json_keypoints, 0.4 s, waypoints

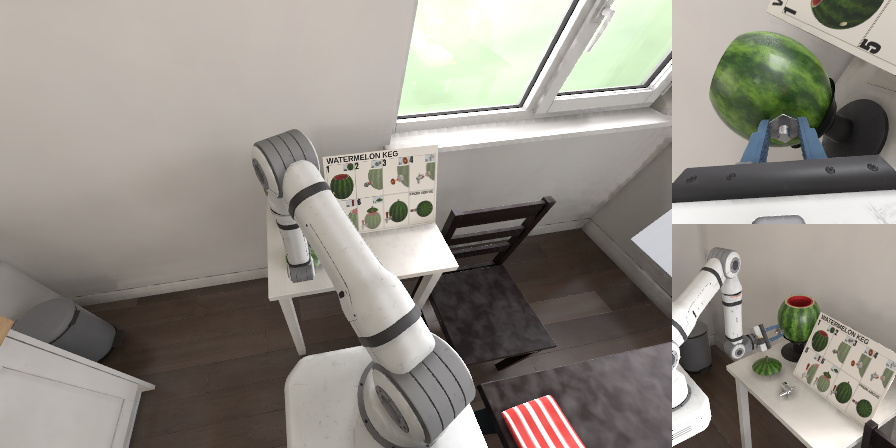R 633 163 166, 100 0 -1, -1 -56 -83, 33. Base. Head -10 50. Camera 0 137 837, 63 -11 -77, -17 -98 0
{"arm": {"points": [513.0, 162.6, 166.8, 633.2, 177.6, 187.8, 632.9, 147.7, 144.1]}, "base": [0.0, 0.0, 0.000], "head": [-0.174, 0.871]}

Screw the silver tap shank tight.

{"arm": {"points": [514.2, 162.2, 167.3, 634.3, 163.8, 176.7, 634.2, 161.2, 156.6]}}
